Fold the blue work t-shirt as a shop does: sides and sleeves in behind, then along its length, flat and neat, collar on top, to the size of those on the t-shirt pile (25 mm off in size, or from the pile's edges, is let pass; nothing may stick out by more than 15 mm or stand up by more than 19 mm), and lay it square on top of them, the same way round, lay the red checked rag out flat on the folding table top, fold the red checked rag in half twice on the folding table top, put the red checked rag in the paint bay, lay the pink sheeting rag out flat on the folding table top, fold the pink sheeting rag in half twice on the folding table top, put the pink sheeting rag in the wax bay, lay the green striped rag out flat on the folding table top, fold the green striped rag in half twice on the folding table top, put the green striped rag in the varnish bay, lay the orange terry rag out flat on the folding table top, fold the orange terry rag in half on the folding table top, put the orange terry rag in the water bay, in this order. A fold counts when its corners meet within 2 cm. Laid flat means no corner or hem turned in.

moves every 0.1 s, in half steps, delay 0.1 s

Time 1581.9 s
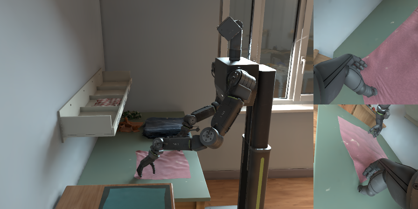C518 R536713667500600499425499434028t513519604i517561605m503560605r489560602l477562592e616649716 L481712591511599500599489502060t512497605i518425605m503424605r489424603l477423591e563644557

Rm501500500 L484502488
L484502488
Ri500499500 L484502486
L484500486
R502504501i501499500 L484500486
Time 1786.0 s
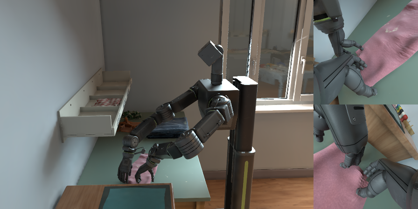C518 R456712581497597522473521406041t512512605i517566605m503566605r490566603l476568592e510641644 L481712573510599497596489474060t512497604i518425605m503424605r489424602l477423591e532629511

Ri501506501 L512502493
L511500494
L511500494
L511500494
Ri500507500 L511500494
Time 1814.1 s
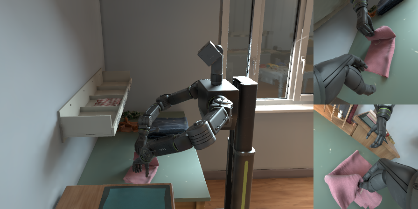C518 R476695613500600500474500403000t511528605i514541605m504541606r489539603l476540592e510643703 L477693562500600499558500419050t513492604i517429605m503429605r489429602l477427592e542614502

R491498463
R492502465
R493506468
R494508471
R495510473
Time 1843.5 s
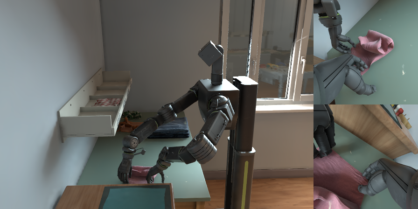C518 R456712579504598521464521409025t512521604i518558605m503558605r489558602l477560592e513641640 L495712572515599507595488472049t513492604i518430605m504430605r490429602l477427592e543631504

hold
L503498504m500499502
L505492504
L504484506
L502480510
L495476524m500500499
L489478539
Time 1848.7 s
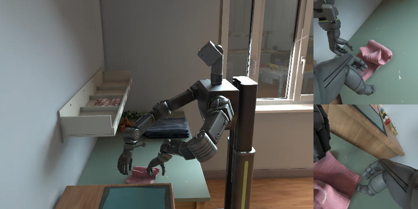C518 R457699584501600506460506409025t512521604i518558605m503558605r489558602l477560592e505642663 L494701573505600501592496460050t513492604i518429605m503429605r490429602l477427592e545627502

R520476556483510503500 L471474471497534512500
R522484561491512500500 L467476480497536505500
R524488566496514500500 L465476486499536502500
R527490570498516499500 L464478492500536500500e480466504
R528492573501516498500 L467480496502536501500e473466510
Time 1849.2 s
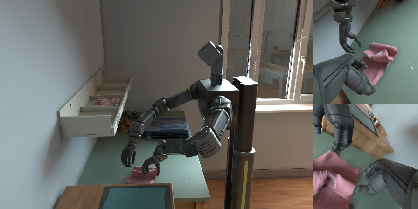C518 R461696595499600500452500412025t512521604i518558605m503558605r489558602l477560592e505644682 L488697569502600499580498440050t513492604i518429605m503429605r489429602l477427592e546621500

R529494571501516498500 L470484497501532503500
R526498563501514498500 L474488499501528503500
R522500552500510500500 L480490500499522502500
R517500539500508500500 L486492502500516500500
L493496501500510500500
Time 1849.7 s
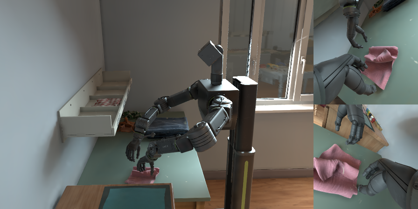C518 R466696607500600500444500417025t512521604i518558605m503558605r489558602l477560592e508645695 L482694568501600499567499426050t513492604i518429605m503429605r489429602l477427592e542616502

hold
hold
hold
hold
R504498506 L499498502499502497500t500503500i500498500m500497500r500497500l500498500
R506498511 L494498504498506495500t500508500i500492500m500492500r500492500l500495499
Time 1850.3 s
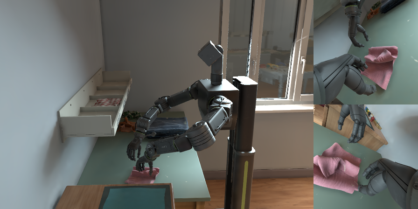C518 R466696608500600500443500418025t512521604i518558605m503558605r489558602l477560592e508645696 L482694568501600500565499424050t513492604i518429605m503429605r489429602l477427592e541615502

R507498519e501492516 L488498507495512491500t500514500i500487500m500487500r500487500l500492497
R508498526 L482498511494518489500t500513500i500488500m500488500r500488500l500491496
R512498532 L475496515493524486500t500508500
R514498537 L471494520492528485500
R516500541499498497500 L470494526492530485500l499496498
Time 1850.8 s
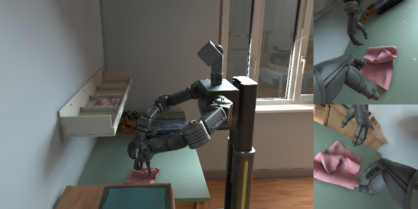C518 R468696613500600500443500418025t512521604i518558605m503558605r489558602l477560592e509644701 L478694570509599495554491417080t513507604i518415606m503415605r489414602l477417589e534615507

R520500542 L472494531493534486500
R522500543 L475496535494536489500
R522500543500500500500 L478498538497536492500
R523502541 L482502543498536495500
R524504542 L485504546499538497500e455512550
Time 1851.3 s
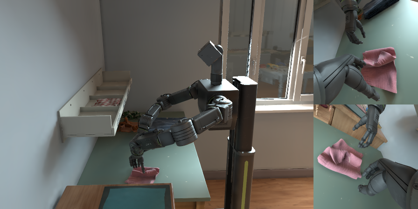C518 R471696621500600500444500417025t512521604i518558605m503558605r489558602l477560592e513644709 L472694577515598488531484406079t513507604i518415606m503415605r489414602l477416588e523617516

R525506540 L488506550500538500500
R525508540 L491510553499538502500
R526508539 L493516554501538503500
R527506537 L493522552502536501500
R525506532 L495530544502532501500
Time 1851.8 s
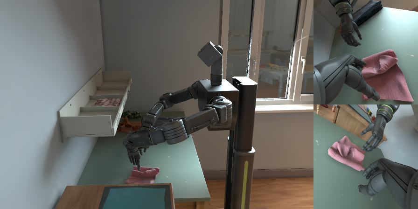C518 R476698630500600500444500417025t512521604i518558605m503558605r489558602l477560592e518644717 L470697587512598485504484401079t513507604i518415606m503415605r489414602l477416588e515621526

R521506525 L497536534500526500500
R517506517 L498532523499518502500
R510502511 L500526515499512502500
R506500505 L500514509
hold
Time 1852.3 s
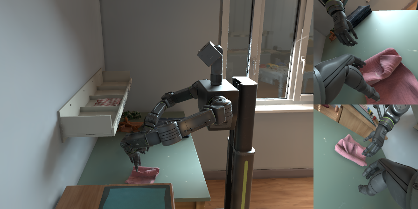C518 R479699633500600500444500417025t512521604i518558605m503558605r489558602l477560592e521644721 L469703592509598483491484402079t513507604i518415606m503415605r489414602l477416588e512626533

L502502501
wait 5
R501498498 L501498498
hold
hold
L503498499
R503500499
hold
hold
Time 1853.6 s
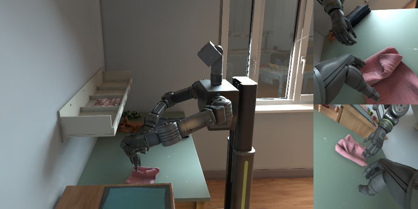C518 R479699633501600500444500417025t512521604i518558605m503558605r489558602l477560592e521644721 L468703592509598483491484402079t513507604i518415606m503415605r489414602l477416588e512626533

L504508502
L505516503502500501500
L507524503e498512510
L505524503
L502520501
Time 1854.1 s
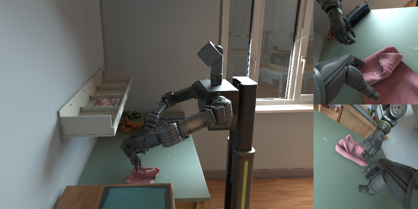C518 R479699633501600500444500417025t512521604i518558605m503558605r489558602l477560592e521643720 L469707593509598484491484402079t513507604i518415606m503415605r489414602l477416588e512627534

L501516498
L497510492500500500500
L498506486
L495502478
L496500471
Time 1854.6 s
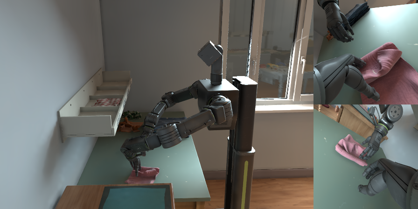C518 R479699633501600500444500417025t512521604i518558605m503558605r489558602l477560592e521643720 L468709591509598484491484402079t513507604i518415606m503415605r489414602l477416588e512629534

L493498468
L494498466
L492498465
L492500465
L490500464
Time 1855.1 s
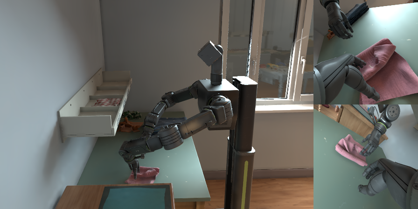C518 R479699633501600500444500417025t512521604i518558605m503558605r489558602l477560592e521643720 L466709584509598484491485402079t513507604i518415606m503415605r489414602l477416588e513630531

L490498464
L491498467
L493498472
L495500478
L497500483e496498503
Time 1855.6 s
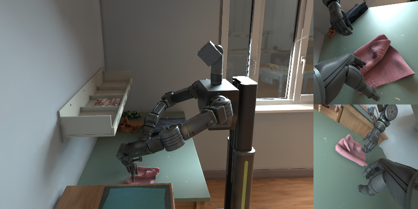C518 R479699633501600500444500417025t512521604i518558605m503558605r489558602l477560592e521643720 L464709577509598484491485402079t513507604i518415606m503415605r489414602l477416588e515630530

hold
hold
hold
hold
L497494492
L492492483
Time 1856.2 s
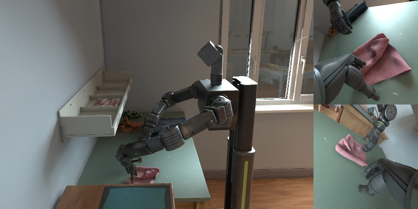C518 R479699633501600500444500417025t512521604i518558605m503558605r489558602l477560592e521644721 L464709576509598484491484402079t513507604i518415606m503415605r489414602l477416588e514630530

L489492475
L490494473
L491498472
L493498472
L492500474
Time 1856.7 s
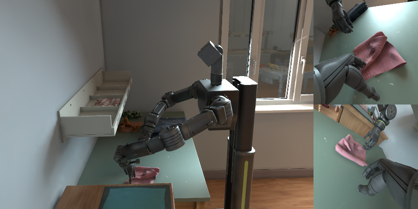C518 R479699633501600500444500417025t512521604i518558605m503558605r489558602l477560592e521644721 L461708570509598484491485402079t513507604i518415606m503415605r489414602l477416588e515630529

L492500474
L490500473
L490498473
L490496473
L493496477
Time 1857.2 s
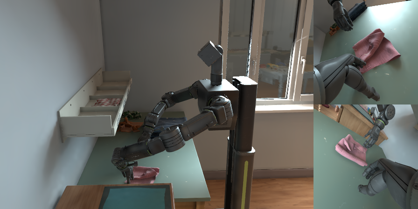C518 R479699633501600500444500417025t512521604i518558605m503558605r489558602l477560592e521644721 L459708565509598484491485402079t513507604i518415606m503415605r489414602l477416588e515631530

L495496482
L499498488
L501498494
hold
hold
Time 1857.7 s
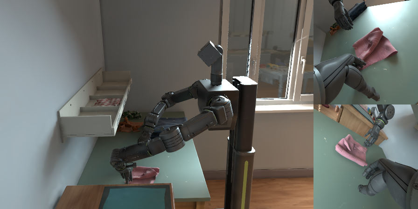C518 R479699633501600500444500417025t512521604i518558605m503558605r489558602l477560592e521644721 L458708562509598484491484402079t513507604i518415606m503415605r489414602l477416588e515631530

hold
L503492499
L504482500
L507470503
L513460510e502472486
L524460524
L531462537
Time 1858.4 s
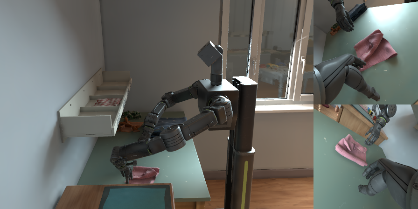C518 R479699633501600500444500417025t512521604i518558605m503558605r489558602l477560592e521643720 L459704563509598483491484402079t513507604i518415606m503415605r489414602l477416588e516627527

L538472551
L542480557500500500500
L542488561
R502498501 L542494561
L543498560e496492503
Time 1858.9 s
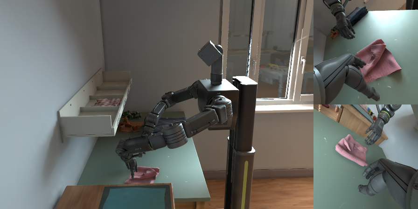C518 R479699633501600500444500417025t512521604i518558605m503558605r489558602l477560592e521643720 L467699575508598483491484402079t513507604i518415606m503415605r489414602l477416588e517623524

L545502559e492494507
L546504557e491496509
L544506556e494498508
L538514546
L530522534
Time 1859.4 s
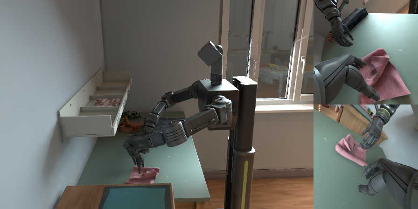C518 R479699633501600500444500417025t512521604i518558605m503558605r489558602l477560592e521643721 L476700587508598483491484402079t513507604i518415606m503415605r489414602l477416588e516622525

L519526520
L513524510
L506524505
L505524503
L505520498
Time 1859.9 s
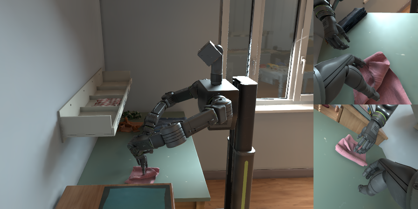C518 R479699633501600500444500417025t512521604i518558605m503558605r489558602l477560592e521643721 L478705589509598483491484402079t513507604i518415606m503415605r489414602l477416588e516625526

L503516493
L506510483
L506504472
L508502464
L511500459
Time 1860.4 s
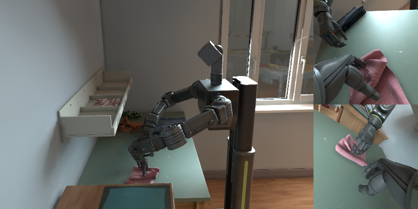C518 R479699633501600500444500417025t512521604i518558605m503558605r489558602l477560592e521643721 L479708587509598483491484402079t513507604i518415606m503415605r489414602l477416588e518627524

L511500457e515492478
L511498457e518490475
L511496457
L512498455
L512498455
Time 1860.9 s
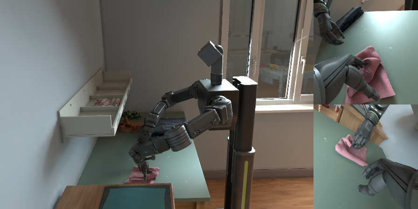C518 R479699633501600500444500417025t512521604i518558605m503558605r489558602l477560592e521643721 L481708578509598483491484402079t513507604i518415606m503415605r489414602l477416588e522625519

L512500455
L511500457
L509502458
L507500461
L506500468
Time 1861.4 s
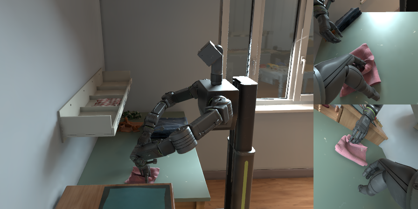C518 R479699633501600500444500417025t512521604i518558605m503558605r489558602l477560592e521643721 L483708569509598484491484402079t513507604i518415606m503415605r489414602l477416588e527625514

L504500478
hold
L502498496
hold
hold
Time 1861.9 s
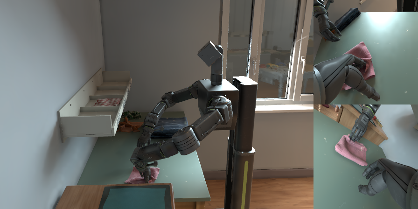C518 R479699633501600500444500417025t512521604i518558605m503558605r489558602l477560592e521643721 L483708565509598483491484402079t513507604i518415606m503415605r489414602l477416588e528625513

hold
hold
hold
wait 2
L503494499
L501488498
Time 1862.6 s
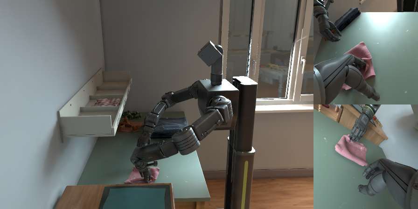C518 R479699633501600500444500417025t512521604i518558605m503558605r489558602l477560592e521643721 L483708565509598483491484402079t513507604i518415606m503415605r489414602l477416588e528625513

L499478497
L496470498
L497460505e493478501
L498456514e496476500
L499458526
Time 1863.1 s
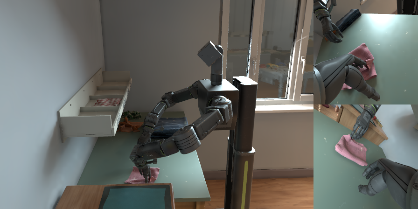C518 R479699633501600500444500417025t512521604i518558605m503558605r489558602l477560592e521644721 L483703565509598483491484402079t513507604i518415606m503415605r489414602l477416588e528622512

L500464538
L501476545
L503484550
L502490547
L504494544
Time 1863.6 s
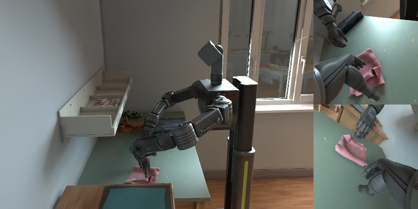C518 R479699633501600500444500417025t512521604i518558605m503558605r489558602l477560592e521643720 L482697574509598483491484402079t513507604i518415606m503415605r489414602l477416588e525620514

L504496535
L502498523
L502498514
hold
hold
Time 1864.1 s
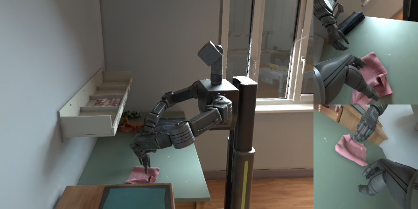C518 R479699633501600500444500417025t512521604i518558605m503558605r489558602l477560592e521643720 L482697578509598483491484402079t513507604i518415606m503415605r489414602l477416588e523620516

hold
R501498498t500496500i500504500m500503500r500504500l500504500 L501500498502498501500t500497500i500501500m500503500r500502500l500503501
R500498496t500491500i500509500m500509500r500509500l500509500 L503500495504494502500t500492500i500507500m500509500r500508500l500508503
R498498490500498500500t500488500i500512500m500512500r500511500l500512500 L505500489505488504500t500488500i500510500m500512500r500511500l500511503
R496496485r500509500 L508498484506480505500t500489499i500510499m500512500r500511500l500511502e524494476
R497494479500496500500i500505500 L510498478510474507500t500489499i500510499m500512500r500511500l500504500
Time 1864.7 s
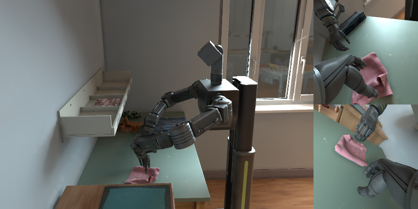C518 R479699632501600500444500417043t512512604i518567605m503568605r489567602l477570592e520644719 L483697578508599485495486401061t513497605i517423606m503424605r489423602l477428592e526620514

R497494474500496500500 L510496474512470508500t500495500i500509500m500505500r500506500l499500499
R496494471500494500500 L511498472511468510500t500494500i500506500m500505500r500505500l499497498
R494494471 L510498474511466510500t500497500i500501500m500501500r500504500l499499498
R493496468499494502500 L509498476509464509500t500489499i500504500m500503500
R493496468 L511498476507464508500t500499500i500501500m500501500l500497498
